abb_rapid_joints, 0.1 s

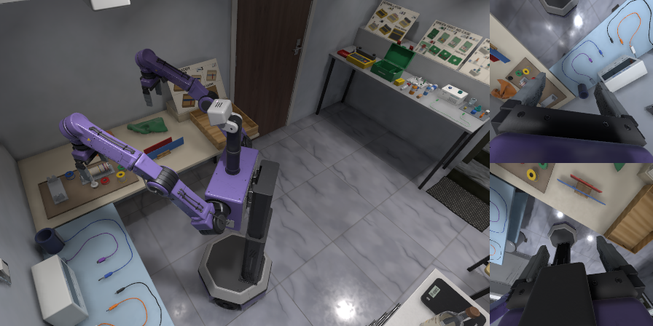R joints 148 4 14 31 59 -160 75, 534 -243 525, 0 0 -100, 0 -100 0, 94. L joints 149 3 9 33 60 -158 71, 532 251 524, 0 0 -100, 0 100 0, 94. Torso joints 730. Base. Camera -156 827 1372, 12 -67 -73, -97 -24 6
T_ROB_R: MoveAbsJ [147.7,4.0,13.9,31.5,58.6,-160.0,74.8], vmax, fine, tool0;
T_ROB_R: g_MoveTo 94.0;
T_ROB_L: MoveAbsJ [148.9,3.3,9.2,32.9,60.3,-158.0,71.2], vmax, fine, tool0;
T_ROB_L: g_MoveTo 94.0;
Set_torso [730.4];
Set_base [0.0,0.0,0.0];

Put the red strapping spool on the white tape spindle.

T_ROB_R: MoveAbsJ [148.3,4.1,13.8,32.4,57.7,-159.0,73.9], vmax, fine, tool0;
T_ROB_L: MoveAbsJ [149.4,3.3,9.1,33.6,59.6,-157.1,70.4], vmax, fine, tool0;
Set_base [40.8,-1.9,-5.7];
